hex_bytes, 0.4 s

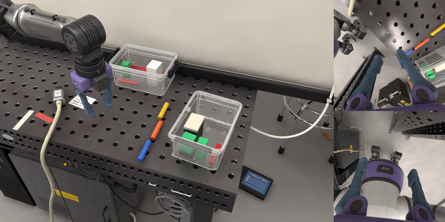R -378 460 151, 0 100 0, -33 0 -95, 100. L -177 521 577, -1 100 5, 72 -2 69, 36. Camera 1540, 0 68 73, 100 0 0

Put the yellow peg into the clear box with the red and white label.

8008008008008008000007E4A7588F7D3830B33A3B
